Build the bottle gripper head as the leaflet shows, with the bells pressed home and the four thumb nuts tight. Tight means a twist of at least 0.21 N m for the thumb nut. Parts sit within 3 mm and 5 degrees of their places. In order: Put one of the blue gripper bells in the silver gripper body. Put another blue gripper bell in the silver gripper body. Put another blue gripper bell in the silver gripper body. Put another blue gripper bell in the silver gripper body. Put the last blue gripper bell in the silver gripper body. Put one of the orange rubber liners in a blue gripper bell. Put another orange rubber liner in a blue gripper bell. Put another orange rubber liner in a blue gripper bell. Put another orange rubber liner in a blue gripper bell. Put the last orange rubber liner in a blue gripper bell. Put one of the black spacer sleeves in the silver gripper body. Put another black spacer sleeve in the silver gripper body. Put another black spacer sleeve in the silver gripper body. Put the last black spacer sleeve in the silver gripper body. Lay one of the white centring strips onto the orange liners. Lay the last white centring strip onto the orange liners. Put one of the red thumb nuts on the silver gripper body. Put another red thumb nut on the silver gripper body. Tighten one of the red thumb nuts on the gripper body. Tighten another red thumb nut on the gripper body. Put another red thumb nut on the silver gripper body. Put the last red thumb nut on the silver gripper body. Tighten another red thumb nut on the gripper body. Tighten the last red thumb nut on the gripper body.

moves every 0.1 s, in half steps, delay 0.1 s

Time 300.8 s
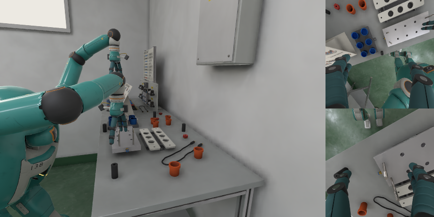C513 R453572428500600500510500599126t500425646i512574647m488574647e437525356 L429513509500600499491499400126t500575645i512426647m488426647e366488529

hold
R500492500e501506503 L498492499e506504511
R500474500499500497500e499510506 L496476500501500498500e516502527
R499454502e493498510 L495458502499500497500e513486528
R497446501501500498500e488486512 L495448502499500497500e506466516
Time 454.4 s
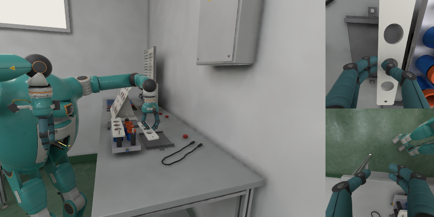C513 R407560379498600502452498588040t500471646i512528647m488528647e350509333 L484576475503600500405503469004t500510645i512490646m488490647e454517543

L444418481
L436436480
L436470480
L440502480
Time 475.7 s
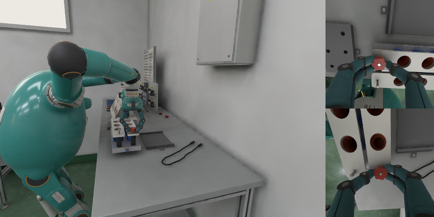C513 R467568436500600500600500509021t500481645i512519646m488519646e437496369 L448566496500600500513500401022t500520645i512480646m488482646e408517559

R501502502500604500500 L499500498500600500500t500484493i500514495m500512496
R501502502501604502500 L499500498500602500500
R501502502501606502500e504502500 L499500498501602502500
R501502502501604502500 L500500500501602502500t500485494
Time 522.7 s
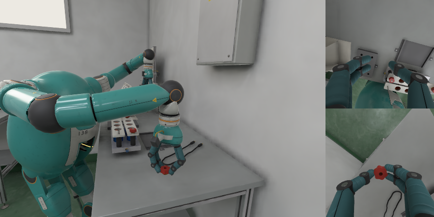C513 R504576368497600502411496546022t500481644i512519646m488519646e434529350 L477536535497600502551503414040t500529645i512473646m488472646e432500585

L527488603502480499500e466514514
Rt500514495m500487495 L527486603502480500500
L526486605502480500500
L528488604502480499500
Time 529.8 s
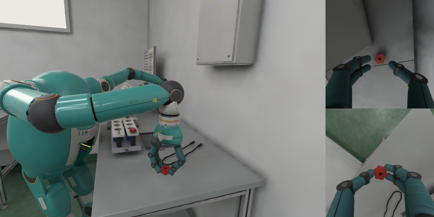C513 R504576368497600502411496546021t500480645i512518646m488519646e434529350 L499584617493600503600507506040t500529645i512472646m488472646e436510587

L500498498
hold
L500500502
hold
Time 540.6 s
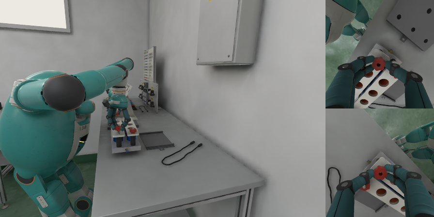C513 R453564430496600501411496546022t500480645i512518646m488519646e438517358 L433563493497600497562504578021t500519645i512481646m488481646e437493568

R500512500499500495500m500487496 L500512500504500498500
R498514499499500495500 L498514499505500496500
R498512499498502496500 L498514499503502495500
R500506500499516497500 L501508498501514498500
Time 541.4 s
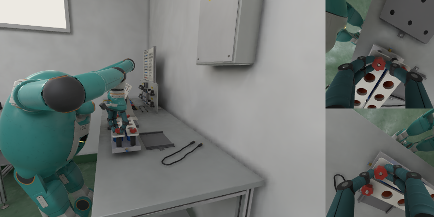C513 R453567430500600500423500564021t500481645i512518646m488519646e438518357 L433566493500600500577500564021t500519645i512481646m488481646e439494566

R498498499500536500500 L501500498500534500500
R500498500498536499500 L500500500501532498500
R500500500498534499500 L500500500501532498500e501500498
R498500499500534500500 L500500500500534500500
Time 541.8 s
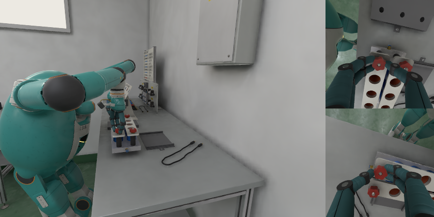C513 R453567430500600500443500582021t500481645i512518646m488519646e438517357 L433566492500600500591500542021t500520645i512481646m488481646e440496566

R498500499500536500500 L501500498500534500500
R500500500500536500500 L503500499500534500500
R500500500500540500500e497488498 L501500498501538498500
R498500499500566500500 L501500498501562498500
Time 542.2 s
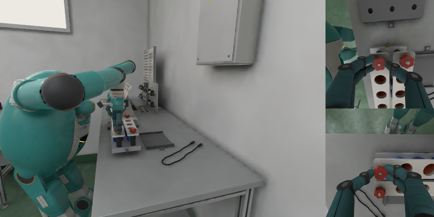C513 R452567430500600500472500596021t500480645i512518646m488519646e438516357 L434566492500600500599500513021t500520645i512481646m488481646e440498566

R498500499500588500500 L501500498500584500500
R500500500500574500500 L501500498500570500500
R500500500500550500500 L501500498498548499500e500502500
R500500500500538500500 L501500498498536499500
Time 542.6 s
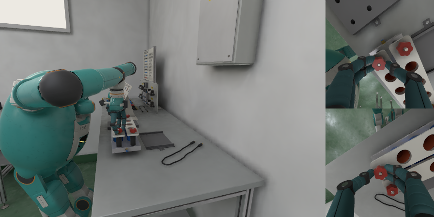C513 R452567430500600501524499597021t500480645i512518646m488519646e437514357 L434566492500600500593500463021t500520645i512481646m488481646e441500566

R500498500499534502500 L501500498501532498500
R500500500499534502500 L501500498501532498500
R500500500500540500500 L501500498500538500500
R499500502500566500500e497486501 L501500498500562500500
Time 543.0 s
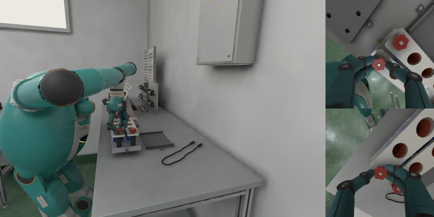C513 R452567430500600500547500588021t500480645i512518646m488519646e437514357 L434566492500600501582500443021t500520645i512481646m488481646e442501565

R499500502500592500500 L502500497498588499500
R501500503500604500500 L500500496498600499500
R501500503499606502500 L500500496500600500500
R502500501499606502500 L499500497500600500500e505514499
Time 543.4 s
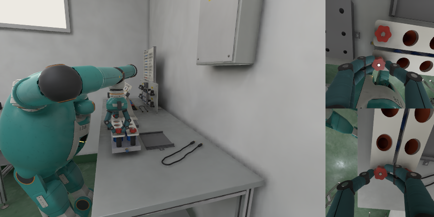C513 R452567431500600500592500538021t500480645i512518646m488519646e437511357 L433566492500600500530500405021t500519645i512481646m488481646e443504565

R502500501500608500500 L499500497498602499500
R502500501500608500500 L499500497498602499500
R502500501500606500500e497486501 L499500497500602500500
R502500501500608500500 L498500496500602500500
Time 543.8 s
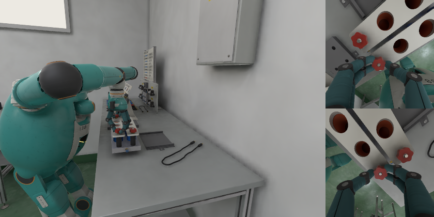C513 R452567431500600499587500450021t500480645i512518646m488519646e437508358 L433566492500600501446501416021t500519645i512481646m488481646e445509565

R503500499502608501500 L498500496500602500500
R503500499502608501500 L499500497499604502500e503516499
R503500499500600500500 L499500497499602502500
R503500499500562500500 L498500499500602500500
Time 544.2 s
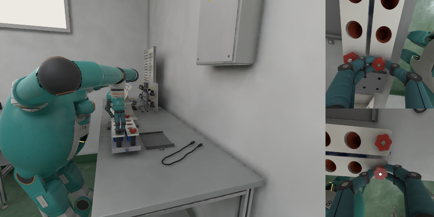C513 R453567431500600500533500406021t500480645i512518646m488519646e436507358 L433566492500600500405500468021t500519645i512481646m488481646e446512565

R503500499500522500500 L498500499500602500500
L498500499500602500500
L498500499502602501500e504516498
L499500497502604501500
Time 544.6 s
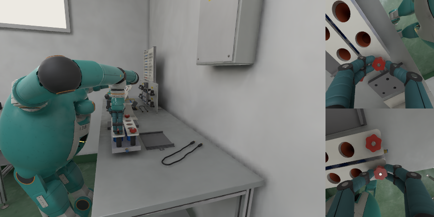C513 R453567431500600499514499401021t500480645i512518646m488519646e436506359 L433566493501600500415501552021t500519645i512481646m488481646e446518565

L499500497501604503500t500483493
L498500499499602502500
L498500499499594502500e504516498
Re498494499 L498500499501558503500
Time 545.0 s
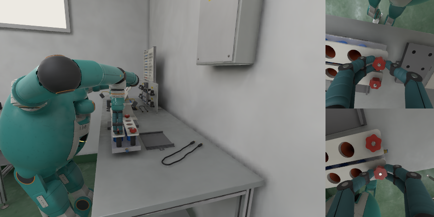C513 R453568431500600500515500401021t500480645i512518646m488519646e436506359 L433567493501600500466501594021t500520645i512482646m488482646e447521565

L498498499500522500500
R500498500501498498500
hold
L500500500
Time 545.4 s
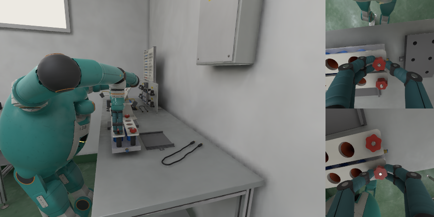C513 R453567431500600500515500401021t500480645i512518646m488519646e436505359 L433566493500600499483501599021t500520645i512482646m488482646e447522565

Lt500482492m500512496
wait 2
Rt500514494i500490496m500489496 Lt500484494i500509497m500510497
R502500501500502500500t500506498i500496499m500495499 L498500499t500493498i500504499m500504499
Rt500499500i500501500m500501500 Lt500501500i500499500m500499500
R500500500500496500500t500498500i500502500m500502500 L499500497502496501500t500502500i500498500m500498500
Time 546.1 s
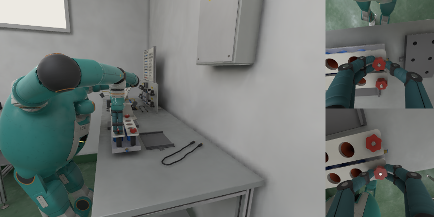C513 R453567431500600499514499401023t500480645i512519646m488520646e436505359 L433566493500600499483501599022t500520646i512481646m488481646e447522565

R500500500502476501500t500497500i500503500m500503500 L501500498502478501500t500503500i500497500m500497500
R499500497502456501500t500496500i500504500m500503500 L501500498500458500500t500503500i500496500m500496500
R499500497500448500500t500495500i500505500m500505500 L501500498500450500500t500505499i500495500m500495500
R497500498501442498500 L501500498500446500500t500505499i500495500
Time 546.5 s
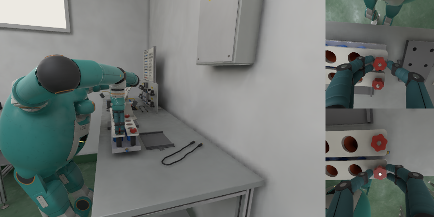C513 R453567431500600500536500407030t500476645i512522646m488523647e436506358 L433566492500600500462500593030t500525646i512478646m488477646e447521564

R497500501500424500500i500503500 L500500500500426500500t500503499m500497500
R500500500500404500500 L500500500500408500500t500501500e495478504
R500502500500394500500 L500500500500398500500
R499500497500394500500e501508498 L500500500500396500500
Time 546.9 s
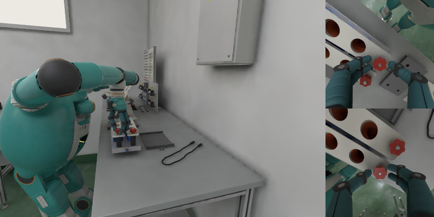C513 R453567431500600500589500455037t500473645i512526646m488527647e436509358 L433566492500600500411500546037t500528645i512474646m488474646e446517565

R498500499500394500500 L500500500500396500500
R500498500500394500500 L500500500500396500500e495476504
R500500500500392500500 L500500500498396499500
R501502498500392500500e501508498 L500500500498396499500
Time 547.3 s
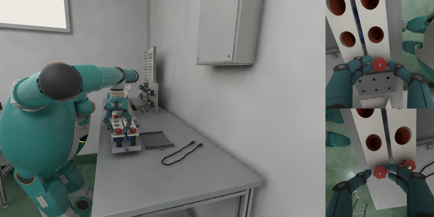C513 R452567430500600500597500524037t500473645i512526646m488527647e437510358 L433566492500600500402500479037t500528645i512474646m488474646e446514565

R501500498500392500500 L500500500500396500500
R500500500500394500500 L501498498500398500500
R500500500500394500500 L501500498500396500500e495478501
R500500500501392498500 L500500500500396500500
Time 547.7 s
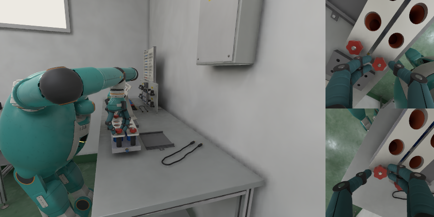C513 R452567430499600500549500587037t500473645i512526646m488527647e437513357 L433566492500600500447500415037t500528645i512474646m488474646e445510565

R500500500501394498500 L500500500500398500500
R500502500498392499500 L502500501499396502500e492480505
R502500501498392499500e503506502 L502500501498396499500
R502500501500392500500 L500500500500396500500
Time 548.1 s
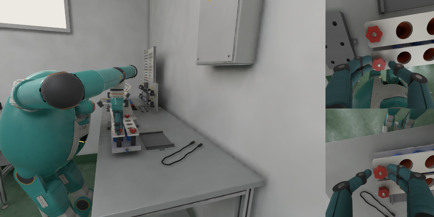C513 R453567430500600500460500592037t500473645i512526646m488527647e438516358 L434566492500600500532500405037t500528645i512474646m488474646e443504566

R500500500500394500500 L500500500500396500500
R500502500500392500500 L502500501500396500500
R500500500500392500500 L502498501500396500500e493480500
R502498501500394500500 L500500500500396500500
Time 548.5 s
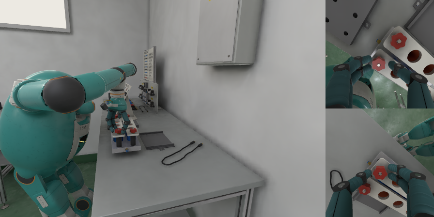C513 R453567430500600500406500533037t500473645i512526646m488527647e439519358 L434566492500600500590500456037t500528645i512474646m488474646e442501566

R500500500498394499500e503506502 L500500500500396500500
R500500500499394497500 L500500500500398500500
R500500500500392500500 L499500502500396500500e491478499
R499500502500392500500 L499500502498396499500
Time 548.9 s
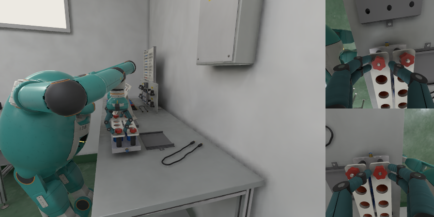C513 R453567430500600500411500454037t500473645i512526646m488527647e439521358 L434566492500600500594500534037t500528645i512474646m488474646e440496565

R499500502500394500500 L499500502500398500500
R500502500500400500500t500504500i500497500m500496500 L500500500500404500500t500497500i500503500m500503500
R500500500500438500500t500508500i500493500m500492500 L500500500500440500500t500489500i500511500m500511500e495484501
Rt500505499i500497499m500496499e500496500 L500500500500480500500t500496500i500502500m500503500
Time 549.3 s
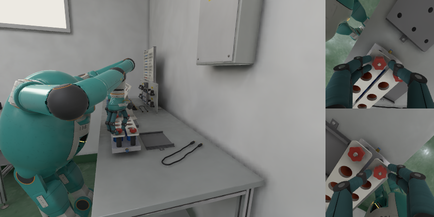C513 R453567431500600500459500409031t500476645i512524646m488523647e440524359 L433566492500600500555500583031t500525645i512477646m488477646e439493565

R500500500500496500500t500502500i500498500m500498500 Li500501500m500501500
Rt500499500i500496500m500495500 L500498500500500500500t500499500i500501500m500501500
Ri500497501m500496501 Lt500491497i500507498m500507498
R500500500500508500500i500496500m500495500 L500500500500506500500t500484495i500512497m500512497
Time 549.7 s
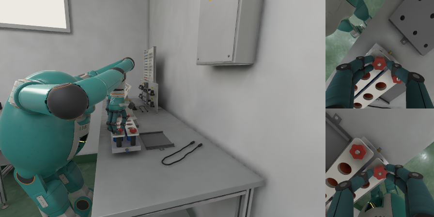C513 R453567431500600500460500408026t500477645i512520646m488520647e440523359 L433566492500600500554500584027t500523645i512479646m488479646e439492565

R500500500500546500500t500501500i500500501m500499500 L500500500500544500500t500481493i500514496m500514496
R500500500500586500500t500507498i500496499m500495498 L501500498500586500500
R500500500500604500500t500512496i500493497m500491496 L501500498500604500500i500514495
R500500500500606500500t500513496i500491497m500489496 L500500500500606500500
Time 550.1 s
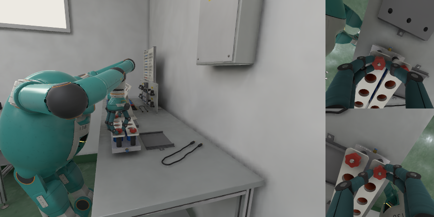C513 R453567430500600500425500434024t500478645i512518647m488519647e440522358 L434566492500600500584500554022t500520645i512480646m488482646e439495565

R500500500500608500500t500513496m500489496e497482498 L500500500500608500500
R500500500500608500500 L500500500500608500500
R500498500500608500500t500513495i500491497m500488496 L500500500500608500500e505514499
R501498498500606500500t500515495i500490497m500487496 L500500500501606498500
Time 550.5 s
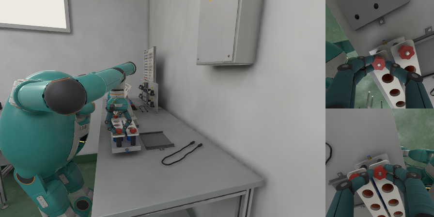C513 R453568430500600500400500509022t500479645i512518646m488518646e439519358 L433566492499600500597500475022t500520645i512480646m488482646e441500566

R501500498500608500500t500512496i500492497m500489496 L500500500501608498500
R500500500500608500500 L500500500500608500500
R500500500500608500500t500513495i500490496m500487495e497484498 L500500500500608500500e504516500
R500500500502608501500t500515494i500489496m500486495 L502500501500608500500
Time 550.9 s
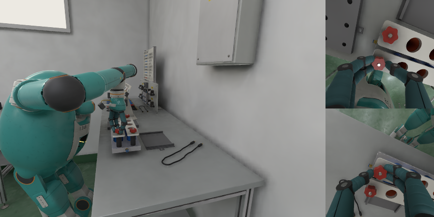C513 R453568430500600500439500579022t500479645i512518646m488519647e439517358 L433566492500600500548500412022t500520645i512480646m488482646e443504566

R500498500502606501500t500517493i500487495m500485494 L502500501500606500500
R500500500500608500500t500512496i500492497m500489496 L502500501500606500500
R500500500499608502500t500511496 L502500501500608500500e504514498
R500498500500606500500t500512496i500491497m500488496 L502500501500608500500
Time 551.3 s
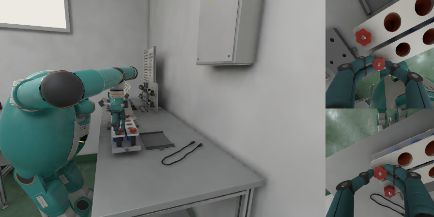C513 R452568430500600500526500597022t500479645i512518646m488519646e438514358 L433567492499600500459500409022t500520645i512481646m488482646e444509565

R500500500500606500500t500511496m500489496e496484500 L503500499498608499500
R500500500500608500500i500491497 L503500499498608499500
R500498500502608501500t500513495i500490497m500487496 L503500499501606498500
R501500498502608501500t500511496i500492497m500489496 L503500499501608498500
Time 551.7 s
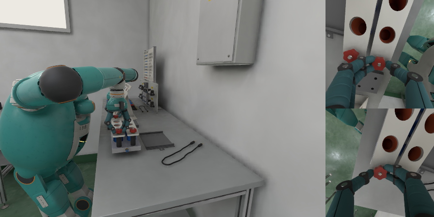C513 R452568431500600500582500557022t500479645i512518646m488519646e437512358 L433567492500600500410500457022t500520645i512481646m488482646e445512566

R501500498500608500500 L503500499500608500500e504516500
R500498500500608500500t500512496i500491497m500488496e496482500 L503500499500606500500
R500498500500608500500t500514495i500489497m500487496 L504500498500608500500
R501500498500608500500t500512496i500492497m500489496 L502500497500608500500
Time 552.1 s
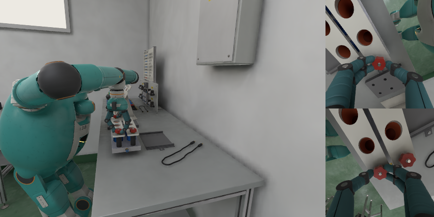C513 R452568431500600500597500478022t500479645i512518646m488519646e437510357 L433567493500600501407500537022t500520645i512481646m488482646e446516565

R501500498500606500500t500513495i500490497m500487496 L502500497500606500500
R500500500502608501500t500512496i500492497m500489496 L502500497500606500500
R500500500502608501500t500514495i500490497m500488496e496484502 L502500497500608500500e504516498
R500500500500600500500t500512496i500492497m500489496 L502500497500600500500
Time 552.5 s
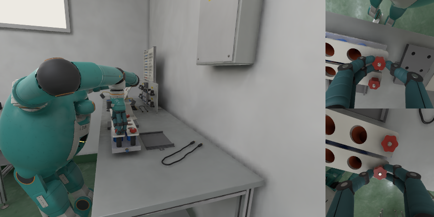C513 R453568431500600500551500414022t500479645i512518646m488518646e436508358 L433567493500600501463500593022t500520645i512481646m488482646e447521564

R500500500500562500500 L499500497498562499500
L499500497
R500498500500504500500 L499500497500504500500
hold
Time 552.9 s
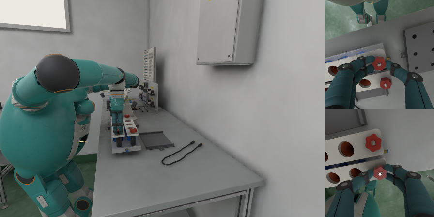C513 R453568431500600500515500401022t500479645i512518646m488518646e436505358 L433567493501600500500500600022t500520645i512481646m488482646e447523564

hold
Rt500509497i500494498m500492497 Lt500487495i500510497m500509497
Rt500503499i500498499m500497499 L499500497499500502500t500495499i500503499m500503499
Rt500499500i500501500m500501500 Lt500501500i500499500m500499500
R500500500500492500500t500498500i500502500m500502500 L499500497500492500500t500502500i500498500m500498500
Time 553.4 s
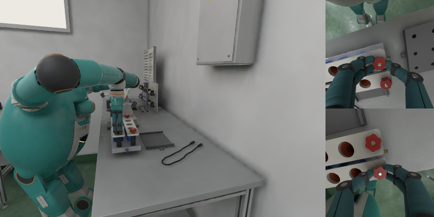C513 R453568431500600500515500401024t500478645i512519646m488520647e436505358 L433567492500600500501500600024t500522646i512480646m488482646e447523564

R498500499500454500500t500497500i500503500m500503500 L498500499500454500500t500503500i500497500m500497500
R499500497500414500500t500496500i500504500m500504500 L498500499500414500500t500503500i500496500m500495500
R499500497500396500500t500496500i500505500m500506500 L500500500500396500500t500504499i500495500m500494500e496478507
R500500500500392500500i500505500m500504500 L500500500498392499500t500503500m500495500
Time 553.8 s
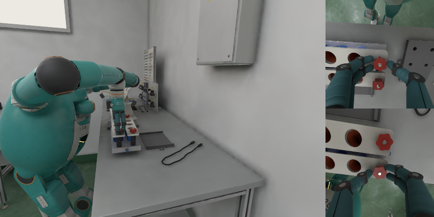C513 R453568430500600500556500417031t500475645i512522646m488523647e436507358 L433567492500600500459500591031t500525646i512477646m488478646e447522564

R500500500500392500500 L500500500498392499500
R500500500500394500500m500501500e502506501 L500500500499394502500m500498500e495478504
R500500500500394500500 L500500500499392502500
R498500499498394499500 L500500500500392500500
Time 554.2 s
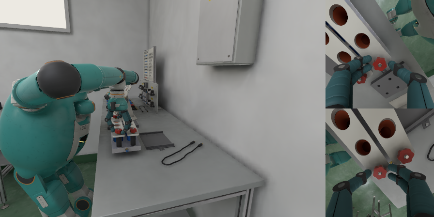C513 R453568430500600500599500484037t500473645i512526646m488526647e436509357 L433567492500600500405500532037t500528646i512474646m488474646e446517565

R498500499498392499500 L500500500500392500500
R501500498500392500500 L500498500500392500500e495476501
R503500499500392500500 L500498500500392500500
R500500500500394500500 L501500498500394500500
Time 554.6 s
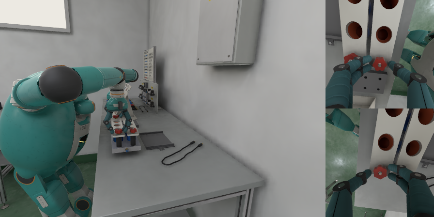C513 R453568430500600500573500568037t500473645i512526646m488526647e437512357 L433566492500600500417500444037t500528646i512474646m488474646e445512565

R500500500500392500500e501506498 L501502498498394499500e495480501
R500500500500392500500 L500500500498394499500
R500500500500394500500 L500498500500394500500
R500502500500392500500 L500500500499392502500e494480499
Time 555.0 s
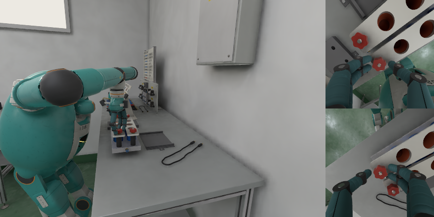C513 R452568430500600500510500599037t500473645i512526646m488526647e437514357 L433567492500600500474500403037t500528646i512474646m488474646e444508566

R503500499500392500500 L502500501500392500500
R502500501500392500500 L502500501500392500500
R500500500500392500500e502506501 L500500500500392500500e493480500
R500500500500394500500 L500500500500394500500
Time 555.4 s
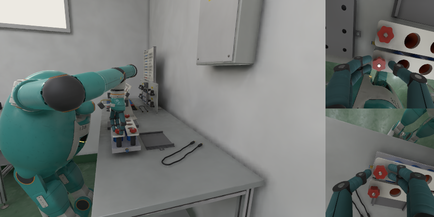C513 R453568430500600500434500575037t500473645i512526646m488526647e438517358 L433567492500600500553500415037t500528646i512474646m488474646e443505566

R500500500501394498500 L500500500500394500500
R500502500501392498500 L500500500500392500500e495480501
R500500500498392499500 L502498501500392500500
R499500502498392499500e505506503 L501500503500394500500
